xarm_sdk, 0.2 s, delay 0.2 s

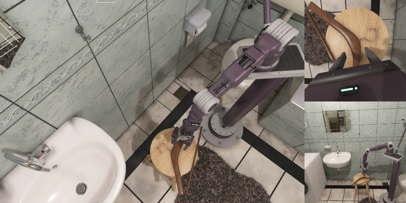R 430 234 513, 11 16 -98, 83 -55 0, 70. Camera 559 467 1658, 1 -41 -91, -100 5 -3
arm.set_servo_cartesian([430.3, 234.2, 513.4, -179.9, -11.2, 56.5])
arm.set_gripper_position(540)

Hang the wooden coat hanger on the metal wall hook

arm.set_servo_cartesian([437.2, 241.4, 491.3, -179.8, -11.6, 56.4])
